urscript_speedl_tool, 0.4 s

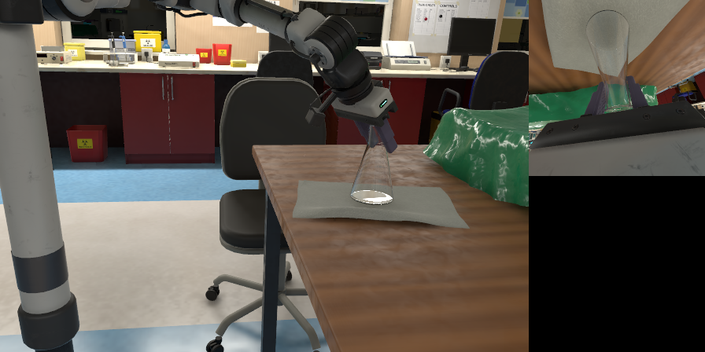R 223 188 814, 52 79 32, -53 0 85, 36. Camera 305, 1 30 95, 100 -3 0

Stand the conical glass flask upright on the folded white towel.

speedl(in_tool([0.014, 0.000, 0.018, 0.00, 0.00, 0.00]), a=5)
rq_move(254)
